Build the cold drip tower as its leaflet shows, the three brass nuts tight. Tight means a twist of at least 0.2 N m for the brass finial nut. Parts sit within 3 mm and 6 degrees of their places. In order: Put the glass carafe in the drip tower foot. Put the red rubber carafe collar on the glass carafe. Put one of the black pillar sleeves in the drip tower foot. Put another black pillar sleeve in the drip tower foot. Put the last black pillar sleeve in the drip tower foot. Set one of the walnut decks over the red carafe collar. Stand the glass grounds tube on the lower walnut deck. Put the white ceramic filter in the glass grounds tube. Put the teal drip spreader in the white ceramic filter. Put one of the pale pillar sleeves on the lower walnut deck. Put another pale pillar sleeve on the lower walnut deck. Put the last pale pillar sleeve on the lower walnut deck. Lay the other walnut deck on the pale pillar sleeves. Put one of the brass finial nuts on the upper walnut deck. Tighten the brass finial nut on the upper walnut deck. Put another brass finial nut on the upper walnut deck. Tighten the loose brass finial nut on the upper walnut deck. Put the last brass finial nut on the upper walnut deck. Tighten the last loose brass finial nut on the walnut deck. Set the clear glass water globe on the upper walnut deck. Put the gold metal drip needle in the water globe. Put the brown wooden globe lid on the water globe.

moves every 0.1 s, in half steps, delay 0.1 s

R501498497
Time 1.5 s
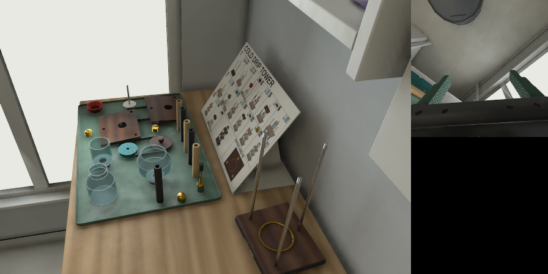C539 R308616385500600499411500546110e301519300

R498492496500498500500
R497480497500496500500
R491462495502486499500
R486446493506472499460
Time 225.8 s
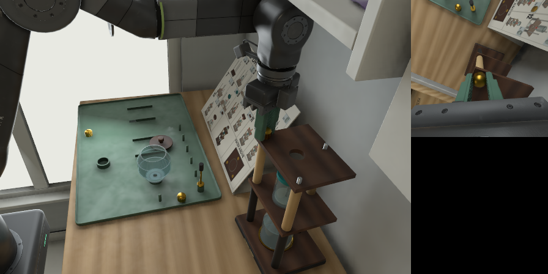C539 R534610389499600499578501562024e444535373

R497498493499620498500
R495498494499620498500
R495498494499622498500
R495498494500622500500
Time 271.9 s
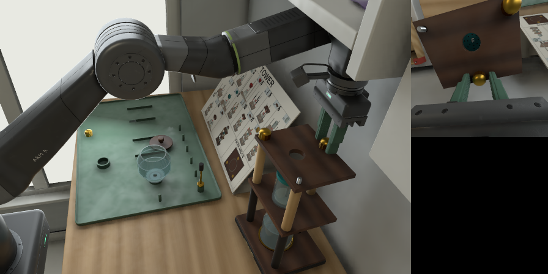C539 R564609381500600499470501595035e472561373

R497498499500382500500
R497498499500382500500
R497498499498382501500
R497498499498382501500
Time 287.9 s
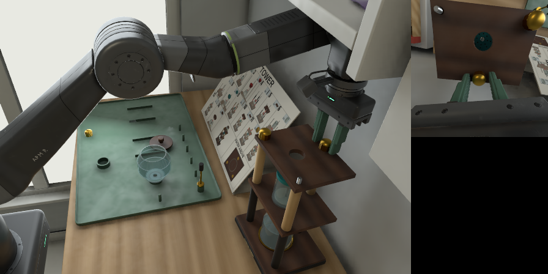C539 R564610381500600499441501581035e471561374

R497498499500382500500
R498498501499382498500
R498498501500382500500
R497498499500384500500
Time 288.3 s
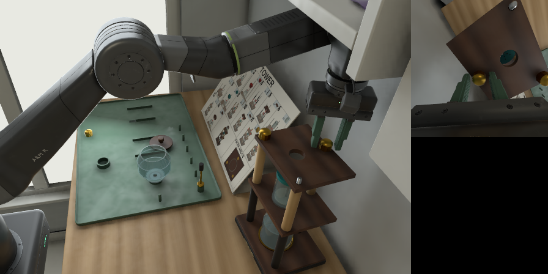C539 R564610381500600499400500494035e472561374

R497500499500384500500
R497498499500390500465
R498498501500430500500
hold
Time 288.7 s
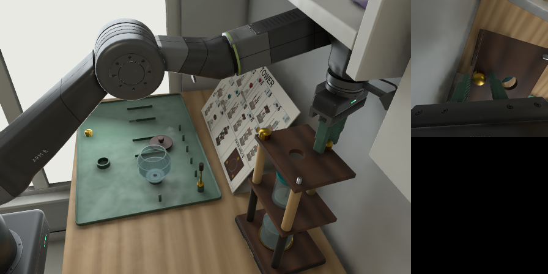C539 R564610381500600500430500429026e472561373

hold
R497500499
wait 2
R497500499499548498500
R497500499499598498500
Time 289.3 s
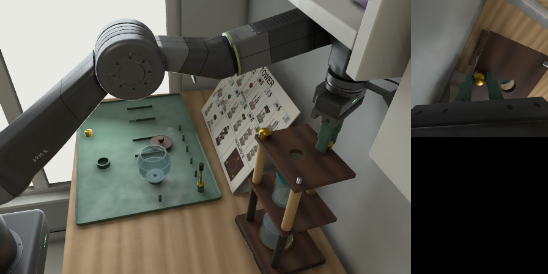C539 R564610381500600500430500428025e472561373

R497500499500616500500
R497500499500616500500
R497500499502618499500
R497500499502618499500
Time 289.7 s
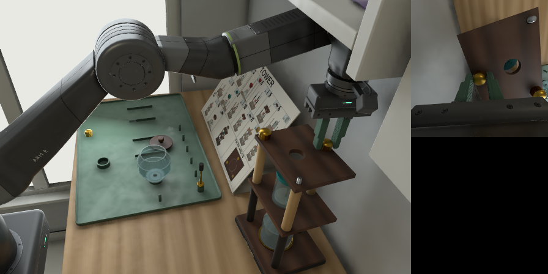C539 R564610381500600499400500499025e472561374

R497500499500618500500
R497500499500618500500
R497500499500616500500
R497500499500616500500
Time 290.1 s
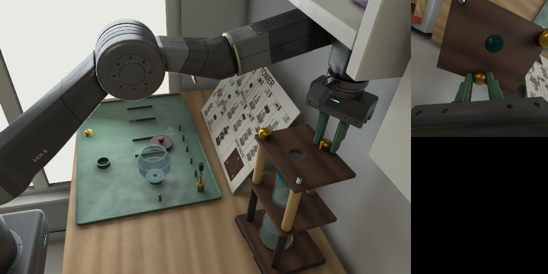C539 R564610381500600499445501583025e472561373

R497500499500618500500
R497500499499618498500
R497500499499618498500
R496500500500618500500
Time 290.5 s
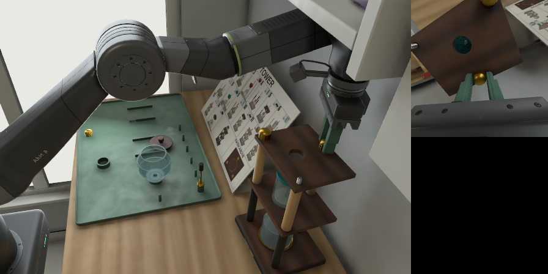C539 R564610381500600499518501598025e472561374

R496498500500616500500
R496498500502616499500
R496498500502618499500
R496498500500618500500
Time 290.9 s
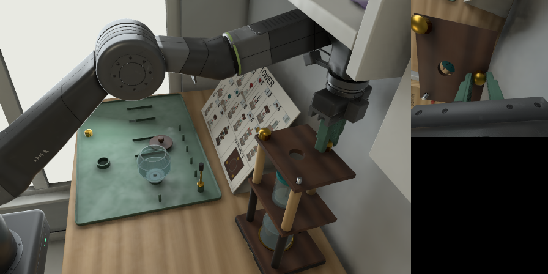C539 R564610380500600500592500539025e472561373

R496500500500618500500
R496500500499610498514
R496500500499570498511
R496498500500526500500
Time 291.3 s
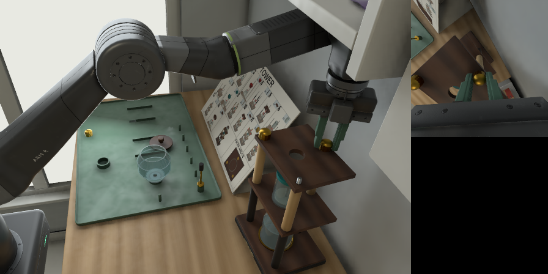C539 R564610381500600500592500461024e472561374

R497498499500490500500
hold
hold
hold
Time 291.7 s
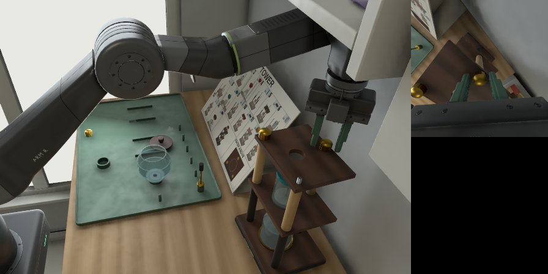C539 R564610381500600500593500462036e472561374

hold
R497500499501454502500
R496500500501410502500
R497500499501394502500
R497498499500392500500
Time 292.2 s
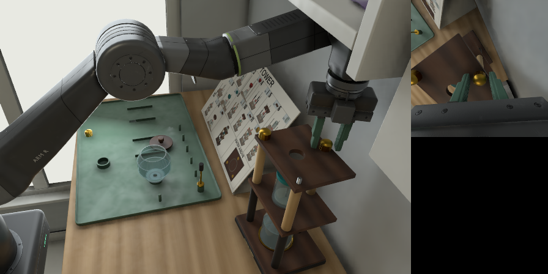C539 R564610381499600500600501494036e472561373

R497500499502392499500
R496498500502392499500
R497498499500392500500
R497498499500392500500
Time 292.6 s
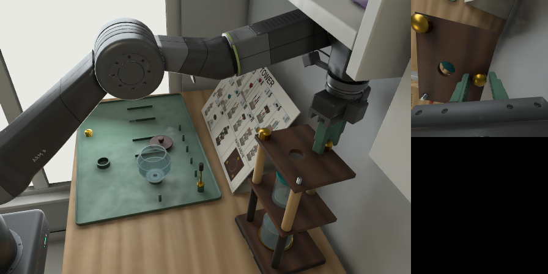C539 R564610380500600500573500568036e472561373

R497498499500392500500
R497498499500398500465
R496498500500436500500
hold
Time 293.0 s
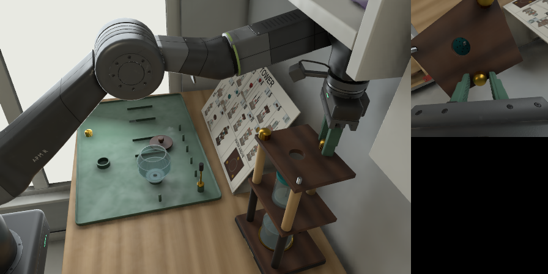C539 R564610380499600500503500600036e472561373

hold
hold
hold
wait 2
R497498499500546500500
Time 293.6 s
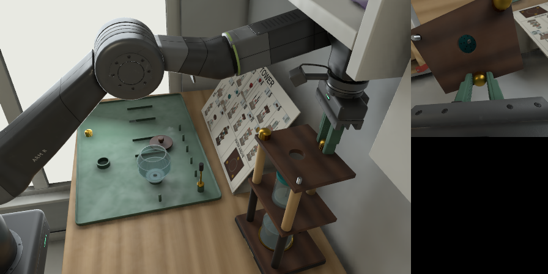C539 R564610381499600500493500600025e472561373

R497498499500592500500
R497498499500612500500
R497498499500612500500
R497498499500612500500
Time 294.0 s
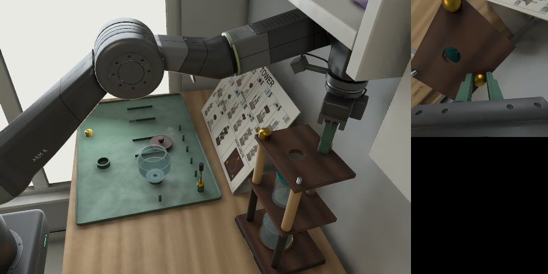C539 R564610381499600500563501578026e472561373

R497498499500472500500
hold
hold
hold
